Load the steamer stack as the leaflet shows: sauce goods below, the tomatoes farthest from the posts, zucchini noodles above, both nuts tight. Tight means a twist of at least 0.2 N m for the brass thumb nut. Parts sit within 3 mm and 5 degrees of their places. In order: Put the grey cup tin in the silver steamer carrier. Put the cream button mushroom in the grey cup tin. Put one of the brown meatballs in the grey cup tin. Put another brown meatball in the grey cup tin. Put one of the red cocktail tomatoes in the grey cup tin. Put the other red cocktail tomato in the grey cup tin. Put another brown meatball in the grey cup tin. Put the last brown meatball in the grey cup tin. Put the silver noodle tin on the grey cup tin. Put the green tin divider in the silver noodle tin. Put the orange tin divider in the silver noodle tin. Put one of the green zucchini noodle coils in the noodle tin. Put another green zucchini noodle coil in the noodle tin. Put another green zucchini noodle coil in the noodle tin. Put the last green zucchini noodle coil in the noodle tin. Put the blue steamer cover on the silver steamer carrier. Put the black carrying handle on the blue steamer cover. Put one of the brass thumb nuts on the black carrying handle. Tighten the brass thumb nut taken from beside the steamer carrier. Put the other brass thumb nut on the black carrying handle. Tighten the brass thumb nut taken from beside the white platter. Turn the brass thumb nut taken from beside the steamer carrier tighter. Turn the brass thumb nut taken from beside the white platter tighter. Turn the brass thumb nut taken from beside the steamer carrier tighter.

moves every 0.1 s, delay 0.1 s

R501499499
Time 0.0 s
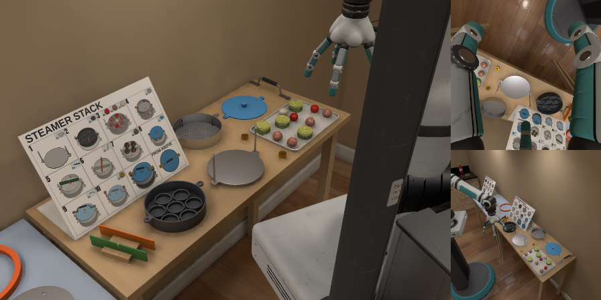C537 R572635496500600500408500460158t500410647i585472647m553573647r447573647l415472647e570533402

B502498501
B506493502
B512487504
B519480506
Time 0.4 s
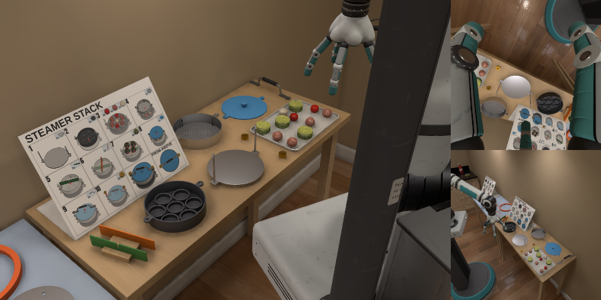C537 R572634499500600500409500459158t500410647i585472647m553573647r447573647l415472647e572533405

B525474508
B530468509
B534464511
B538460512
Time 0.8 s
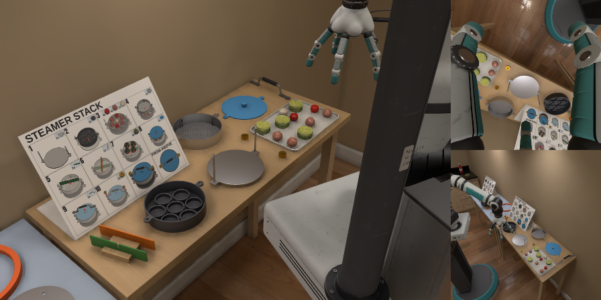C537 R576635516500600500410500457158t500410647i585472647m553573647r447573647l415472647e578533423

B542456513
B545453514
B547451515
B547450516
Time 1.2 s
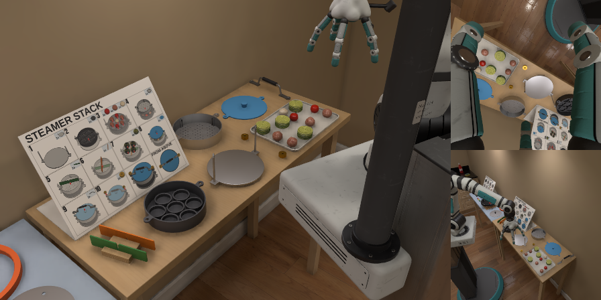C537 R580635542500600500412500453158t500410647i585472647m553573647r447573647l415472647e586533449

B547450516
B547451515
B545453514
B543455514
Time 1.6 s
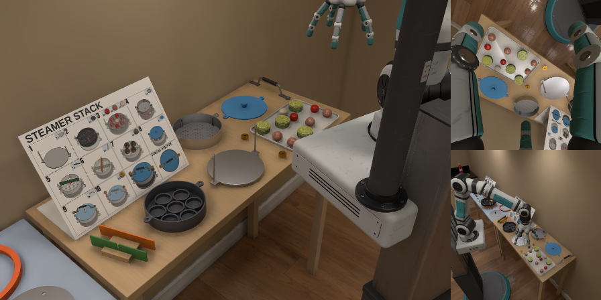C537 R583635571500600500414500449158t500410647i585472647m553573647r447573647l415472647e593533477

B540458513
B535462511
B530467510
B526473508
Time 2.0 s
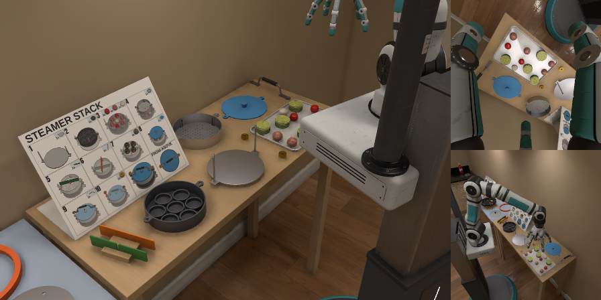C537 R585635592500600500416500446158t500410647i585472647m553573647r447573647l415472647e598533498

B521479506
B514485505
B508491503
hold
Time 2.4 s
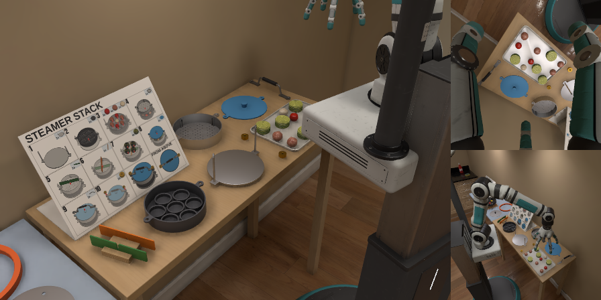C537 R585635601500600500417500444158t500410647i585472647m553573647r447573647l415472647e600533508

hold
hold
hold
hold
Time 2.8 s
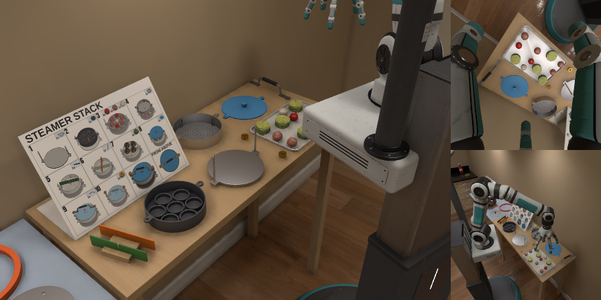C537 R585635601500600500417500445158t500410647i585472647m553573647r447573647l415472647e600533508

R501500500
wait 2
R501500499
R501506499e500507500
R501514499e500515500
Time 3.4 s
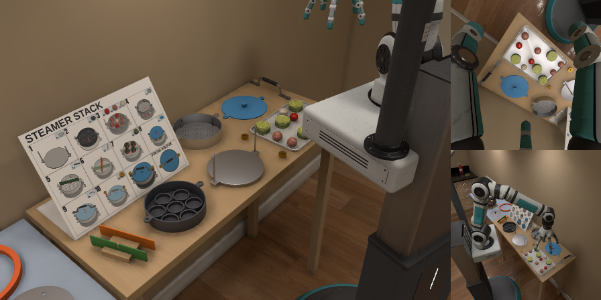C537 R585635601500600500417500444158t500410647i585472647m553573647r447573647l415472647e600534508

R501521499e500520501
R501525500e500521502
R501524500e500521502
R501520499e500520500
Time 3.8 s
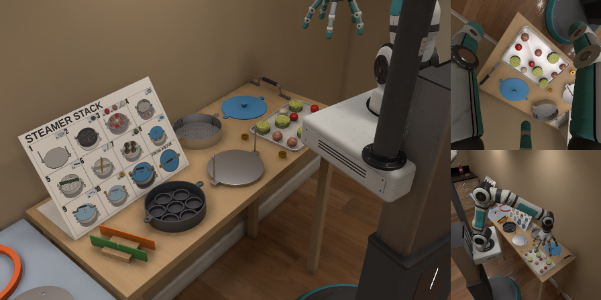C537 R585645601500600500417500444158t500410647i585472647m553573647r447573647l415472647e600543509

R501517499e500520499
R501517499e500520499
R501515499e500520498
R501508499e500514497
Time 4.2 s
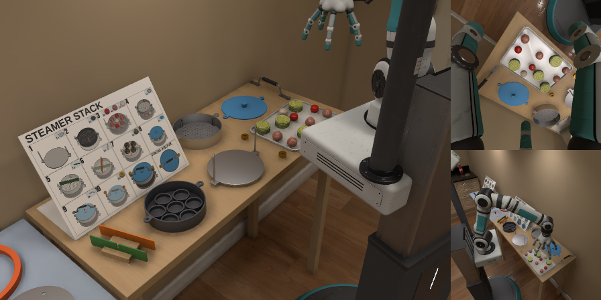C537 R585654601500600500417500445158t500410647i585472647m553573647r447573647l415472647e600552508

hold
hold
hold
hold
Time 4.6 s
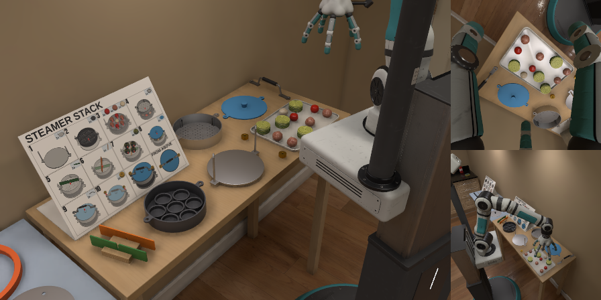C537 R585655601500600500417500445158t500410647i585472647m553573647r447573647l415472647e600553508

hold
Rt500497499i503499499m502502499r498502499l497499499
Rt500489493i511497494m506509494r494509494l489497494
Rt500480487i520494488m512517488r488517488l480494488
Rt500476483i523493484m514520484r486520484l477493484
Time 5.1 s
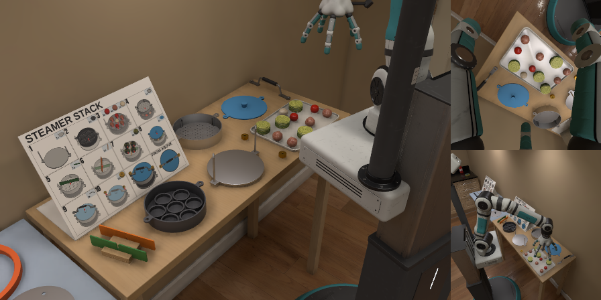C537 R585655601500600500417500445158t500400641i595469642m558580642r442580642l405469642e600553508

Rt500482486i518494486m511516486r489516486l482494486
hold
Rt500498497m503504496r497504496
hold
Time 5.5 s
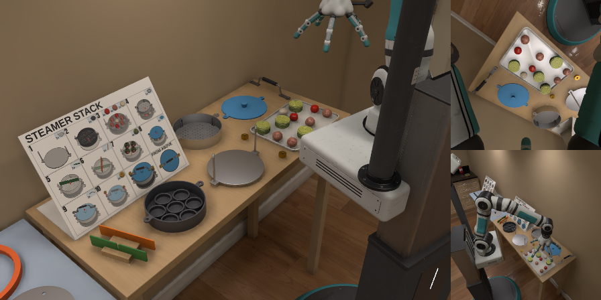C537 R585655601500600500417500445158t500383627i611464630m569595629r431595629l389464630e600553508

Ri499500501m500499501r500499501l501500501
R496499494t500504503i495501503m497495504r503495504l505501503
R489498488t500505504i494502504l506502504
R481497480t500505504
R473495473t500505504i496502502m497496502r503496502l504502502
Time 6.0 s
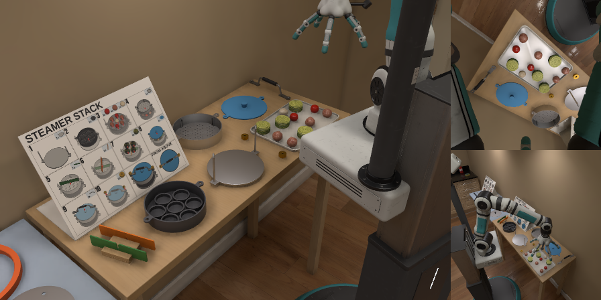C537 R582655598500600500417500445158t500387630i606465633m567591632r433591632l394465633e600553504

R468495466t500505504m497496502r503496502
R464496463t500503502i496501503m498497503r502497503l504501503
R462496462500501500500t500499499i499500500m499500500r501500500l501500500
R462496462t500499500i499500501m499499501r501499501l501500501
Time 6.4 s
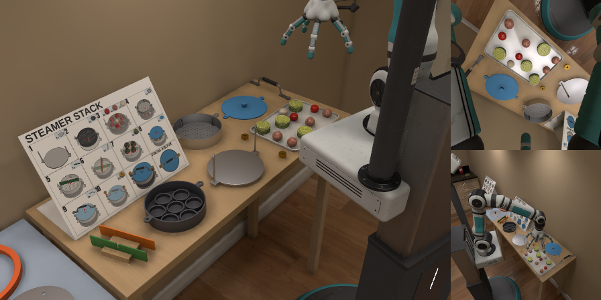C537 R567653583501600501417501445158t500392634i602467635m564588635r436588635l398467635e600551494

R463497462t500504502i493502504m495493504r505493504l507502504
R463497462499500501500t500508505i488504507m492489507r508489507l512504507
R462497462499501501500t500501501i502499499m501501499r499501499l498499499
R462498462
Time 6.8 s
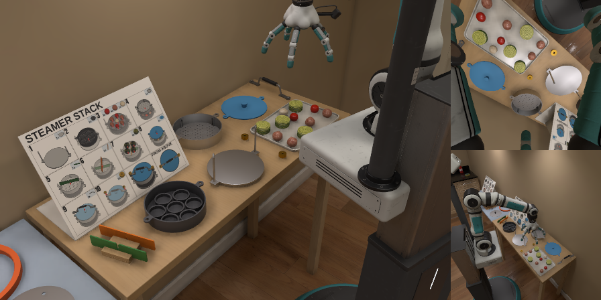C537 R550652566501600501416501446158t500396636i595469640m559581639r442581639l405469640e603551487

R462498462
R462498462
R462499462499501501500i501500499l499500499
R462499462
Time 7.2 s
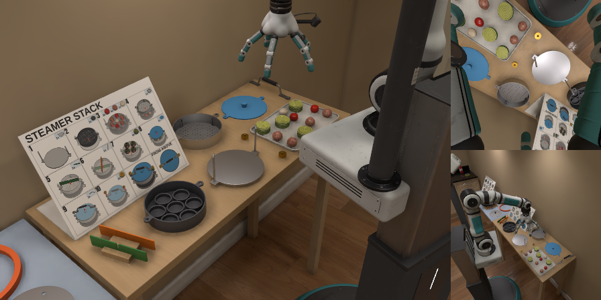C537 R533651549501600501416501446158t500392635i603466635m563587635r437587635l397466635e603551486

R462499462
R462500462
R462503463
R462506463499501501500
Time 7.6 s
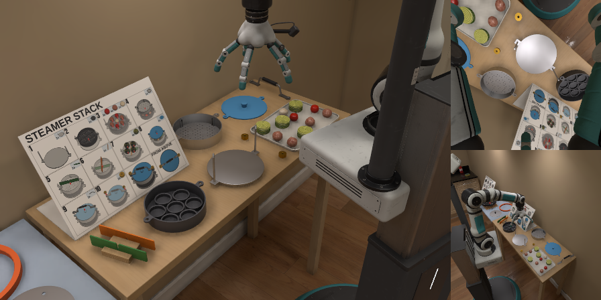C537 R516651532501600501415501447158t500392635i603467635m563587635r437587635l397467635e598551489

R463511463
R464515464
R464519466
R466524467499501501500
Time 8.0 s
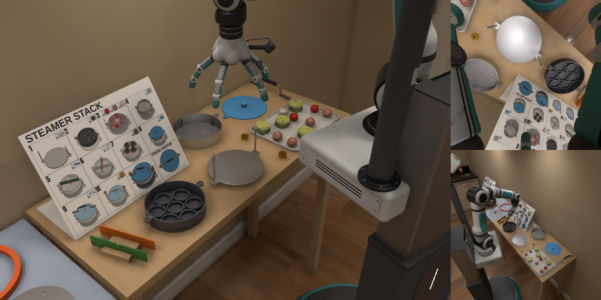C537 R499657516501600501415501448158t500392635i603467635m563587635r437587635l397467635e587552491

R468529468
R470532470
R472536472
R474539474
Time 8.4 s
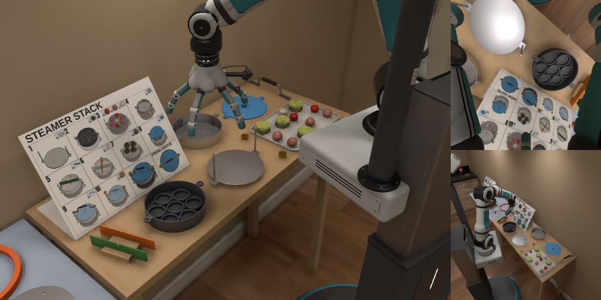C537 R485670502501600500414501449158t500392635i603467635m563587635r437587635l397467635e570557490

R476542477500501501500
R477544478
R478545478
R479544479
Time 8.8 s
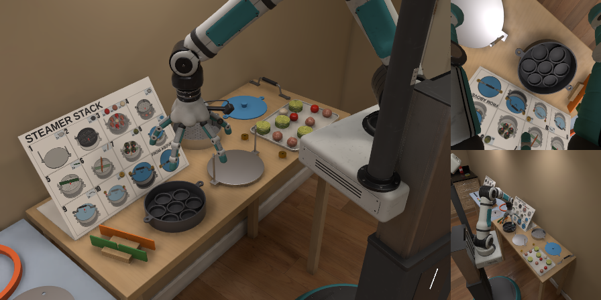C537 R474689491501600501414501449158t500392635i603467635m563587635r437587635l397467635e554566488

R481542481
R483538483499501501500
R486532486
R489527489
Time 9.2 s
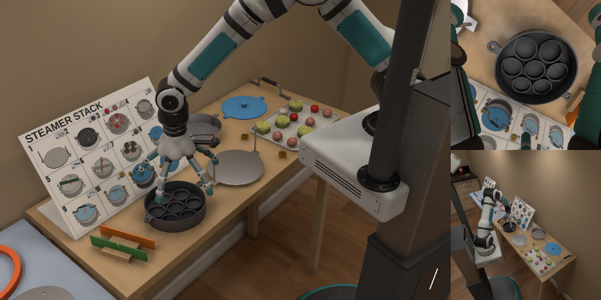C537 R466707483501600500413501450158t500392635i603467635m563587635r437587635l397467635e541577485

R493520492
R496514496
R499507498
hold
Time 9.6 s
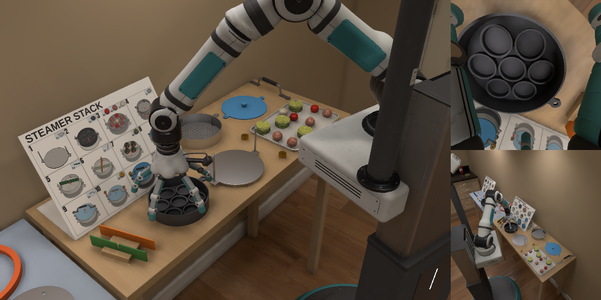C537 R463715480501600500413500450158t500392635i603467635m563587635r437587635l397467635e536582483

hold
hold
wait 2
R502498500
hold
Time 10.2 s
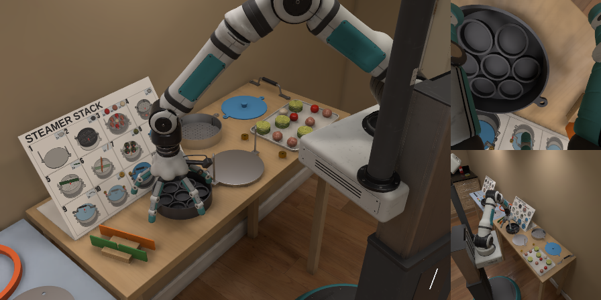C537 R463715480500600500413500450158t500392635i603467635m563587635r437587635l397467635e536581483

hold
hold
R502495502
R504491505
R505491509500501500500
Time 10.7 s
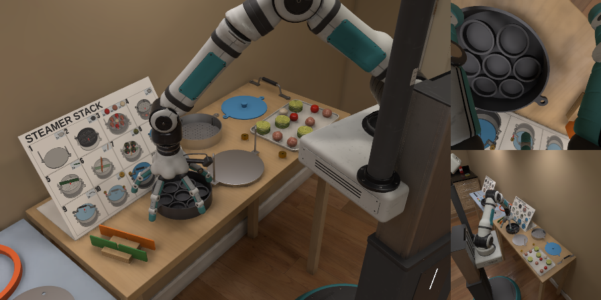C537 R463713481500600500413500450158t500392635i603467635m563587635r437587635l397467635e538580484

R506495511500504500500
R505497510500516500500
R504498508500529500500
R503499507501535500500
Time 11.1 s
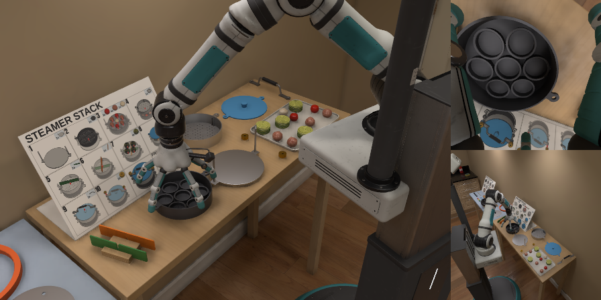C537 R465712485500600499404500472158t500392635i603467635m563587635r437587635l397467635e539579486

R503499507501535500500
R504499506500535500500
R504499506500535500500
R504499506500535500500
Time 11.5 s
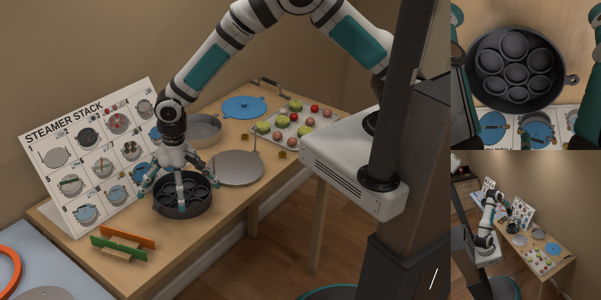C537 R466712488500600500403500526158t500392635i603467635m563587635r437587635l397467635e539578487

R504499506500534501500
R504499507500528501500
R504500508500521500500
R504503507500512500500
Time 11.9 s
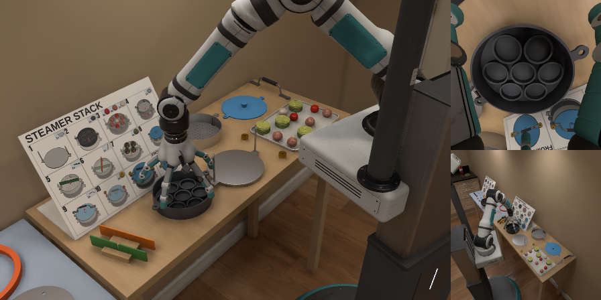C537 R467712491500600500423500564158t500392635i603467635m563587635r437587635l399468636e540578489

R503506504
R502508501500500500500
R501509500
R501505500
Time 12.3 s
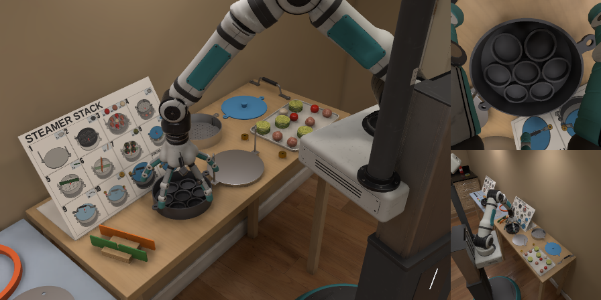C537 R467716492500600500426500567158t500392635i603467635m563587635r437587635l398467635e538580489

hold
hold
hold
R501503499t500502501i499500500m499499501r501499501l502501501
R501508499t500505504i496501503m497496504r503496504l505502504
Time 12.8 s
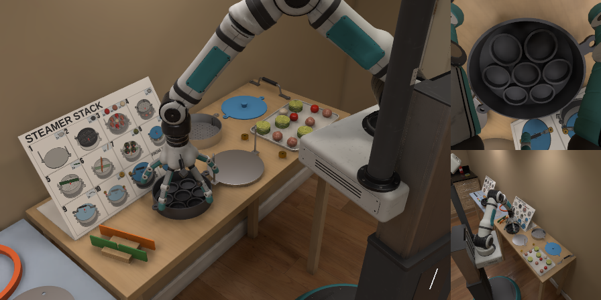C537 R467717492500600500426500567158t500392635i603467635m563587635r437587635l397466635e538580489

R501509499t500509506i493502505m495493506r505493506l509503506
R501507500t500510508i490503508m494491508r506491508l510504508
R501504500t500511507i489504508m493491508r507491508l511504508
Rt500510506i489504507m493491506r507491506l510503506
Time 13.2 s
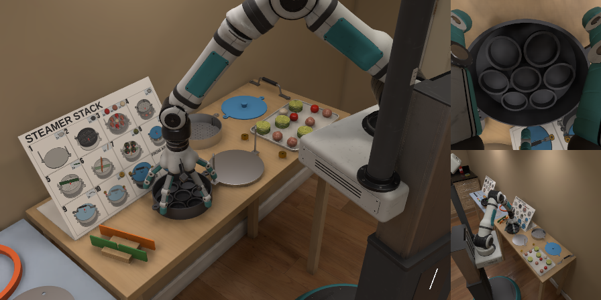C537 R467721492500600500425500567158t500402642i595469640m558580641r442580641l406470641e536582489

Rt500510503i489504505m493490504r507490504l511503504
Rt500503501i489504503m493490502r507490502
Rt500499499i495501502m497496502r503496502l505502502
Rt500506502i486504505m492488506r508489506l515505506
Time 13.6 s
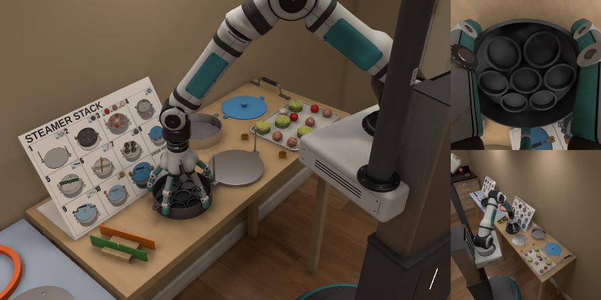C537 R467721492500600500425500567158t500407645i588471644m553574644r446573644l412471644e536582489

Rt500514504i476508507m486481507r514481507l525509507
R502494500t500516505i474509507m484478507r516478507l527509507
R502488499
R501479500i474508507r515480506
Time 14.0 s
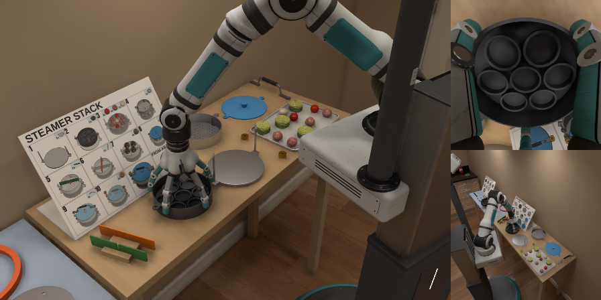C537 R467720492500600500425500567158t500408645i587471645m553573646r447573646l414472645e537581489

R501473500m485479506
R502464500
R502458499
R501457499
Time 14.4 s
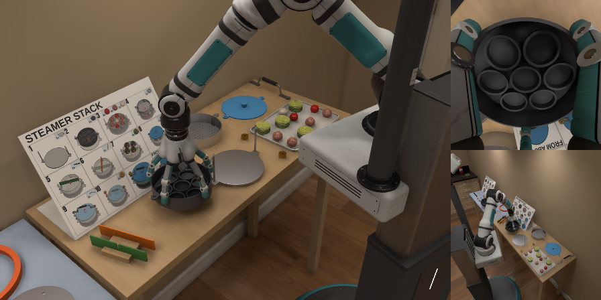C537 R467707492500600500425500567158t500408645i587471645m553573646r447573646l414472645e544573489

R501460500
R504467503500499500500
R508474506
R515483512t500516505m486479506r514480506l526507507
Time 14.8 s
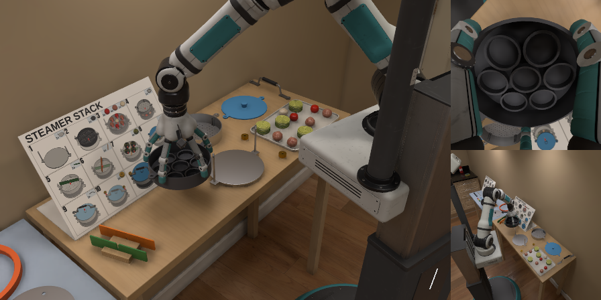C537 R468691493500600500425500566158t500408645i587471645m553573646r447573646l414472645e552567489

R521490518
R529496525
R535498529
R539498533
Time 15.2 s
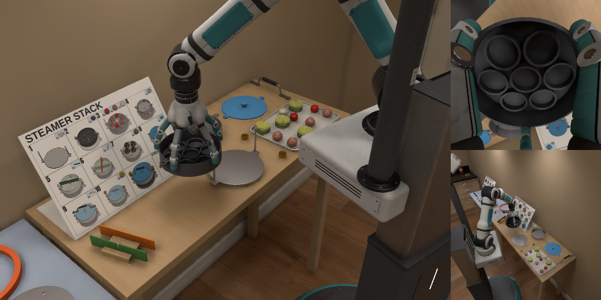C537 R478688502499600500425500566158t500408645i587471645m553573646r447572646l414471645e560562493

R541498535
R539498533
R536498530501499499500t500517505i474507507m487480506r513480506
R531499526
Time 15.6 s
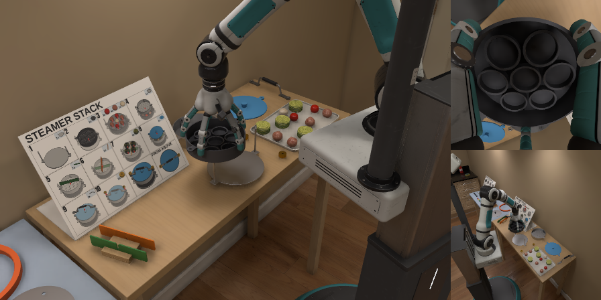C537 R495688517499600500425500566158t500408645i587471645m553573646r447572646l414471645e570558496

R526501522
R519505517500500500500
R514511511
R508516506
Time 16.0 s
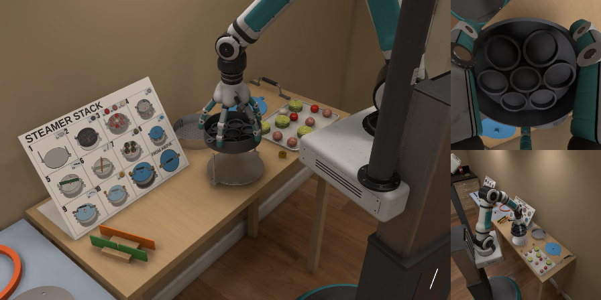C537 R504690526499600500424500565158t500408645i587471645m553573646r447572646l414471645e573557499

R503519502
R502515500
R502510499i474506507r512481506l527506507
R501504499
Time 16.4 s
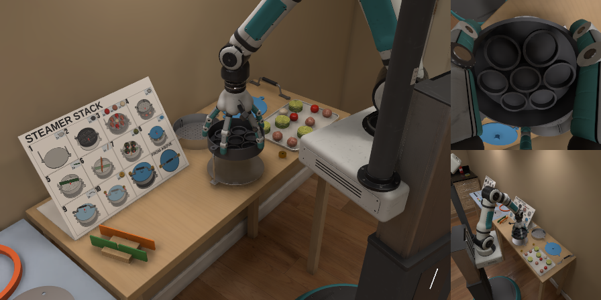C537 R505698527500600500424500565158t500408645i587471645m553573646r447572646l414471645e568559501

hold
hold
R502498500
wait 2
R500499500t500518505i473505507m488480506
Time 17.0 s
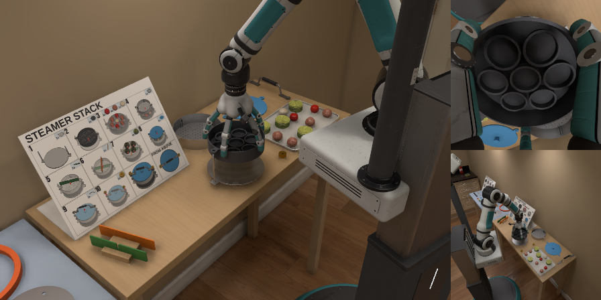C537 R506699527500600500424500565158t500408645i587471645m553573646r447572646l414471646e568559501

R500500501
R501501500
R501501500
hold
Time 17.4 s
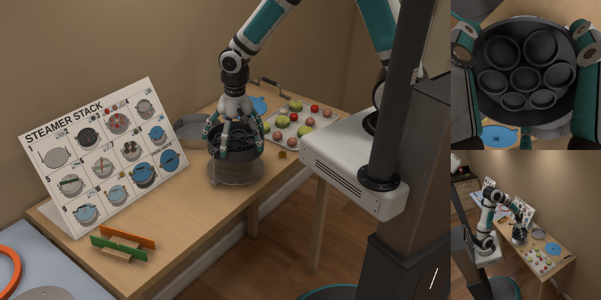C537 R505700527500600500424500565158t500408645i587471645m553572646r447572646l414471646e567560501

R501500500
R502502500
R502504500
R502505499
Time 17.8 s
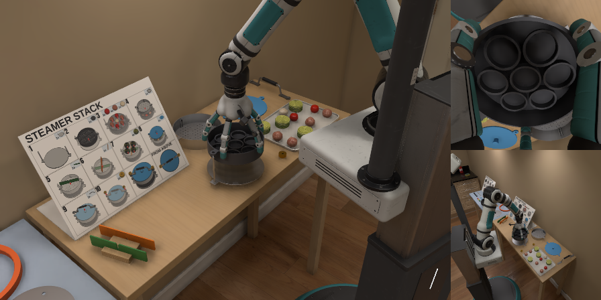C537 R505701527500600500424500565158t500408645i587471645m553572646r447572646l414471646e566560502

R501506499
R501509500m489480506r511482505l527505506
R501511500
R502513500
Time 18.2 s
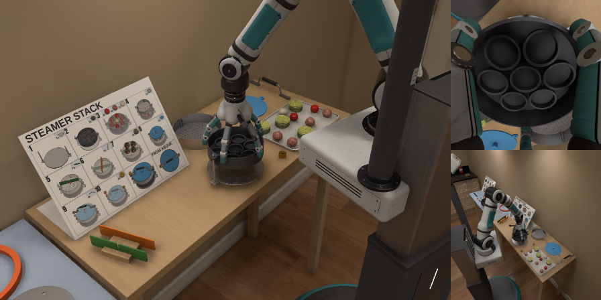C537 R505706527500600500424500565158t500407645i587471645m553572646r447572646l414471646e563562503

R502513500
R501514500
R501514499
R501513499t500519505i472506507r510483505
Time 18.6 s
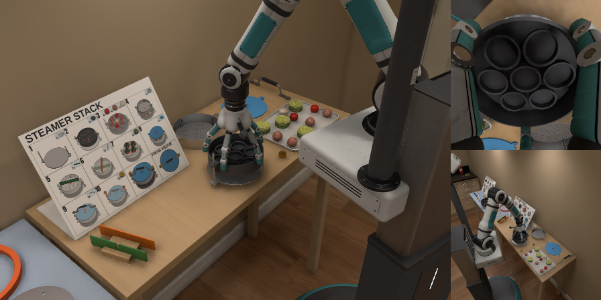C537 R505713527500600500424500565158t500407645i587470645m554572646r447572646l414471645e558566505

R502511500
R502508500
R501505500
hold
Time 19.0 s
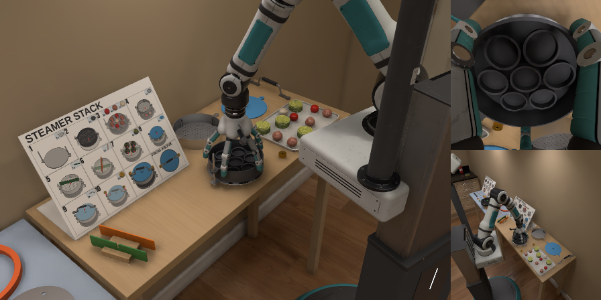C537 R505717527500600500424500565158t500408644i587471645m554572646r447572646l414471645e555568507

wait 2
R502499500t500515505i479504506m492486505r507488504l520503506
Rt500505502i493501503m497495502r502496502l507501503
R501498499t500499500i501500500m500500501r500500501l499500500
R501497499m501500500r500501500
R501494500t500499500i501500499m501500500
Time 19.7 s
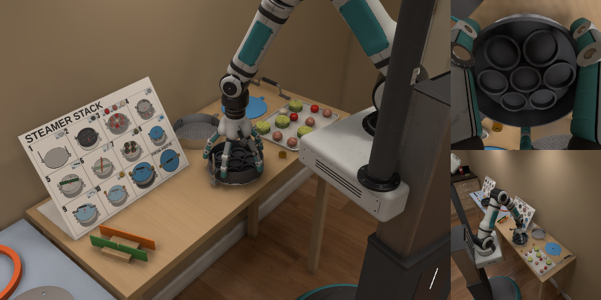C537 R505717527500600500424500565158t500406644i589470644m554574646r446574646l412471645e555568506

R502490500m501500500r499500500l500499500
R502484500t500498499i502499498m501502499r498502499l498499499
R502481500t500495496i507498495m503505496r496505496l494498496
R501482500t500493496i511497493m504507495r495507495l492498495
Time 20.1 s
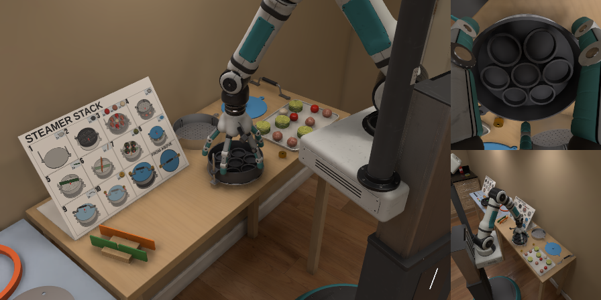C537 R505712527500600500424500565158t500404644i590470643m556575645r445575645l411470645e559565505

R501486499t500492494i513496491m506509493r494509493l490498493
R501492499t500491494i514496491m506510492r494510492l490498493
Rt500493495r495507493l492498494
Rt500496497i504499497
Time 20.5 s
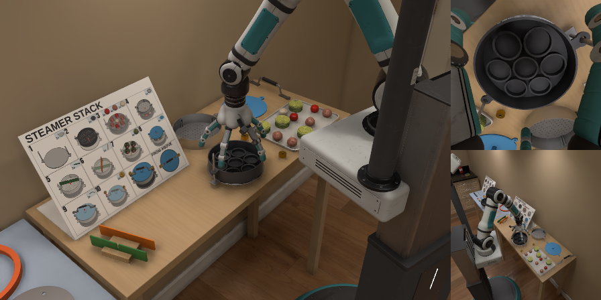C537 R505708527500600500424500565158t500394637i605465634m562584638r439584638l401468637e562563504

hold
Rt500490493i496501504m502503499r499501500l503501503
Rt500489492i496502503m503504497r498503498l509503505
Ri492503505l509503505
